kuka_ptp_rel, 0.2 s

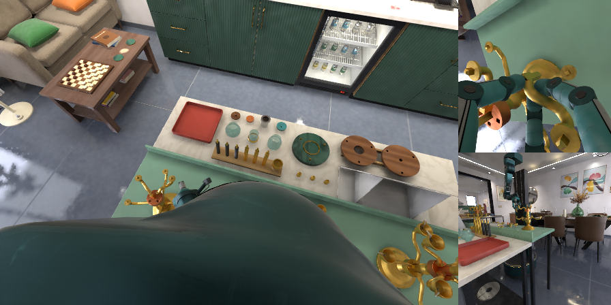R joints -74 -33 124 123 36 68, 235 230 983, 35 40 -85, -67 -52 -52, 7, tips 0 -21 152, 7 4 152, -6 3 152. Torso joints 844. Base. Camera 91 18 1719, 44 13 -89, 28 -96 0

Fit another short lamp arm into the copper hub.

PTP_REL {A1 -2.28, A2 -0.34, A3 1.38, A4 1.06, A5 0.23, A6 -1.17}
GRIP(0.0)
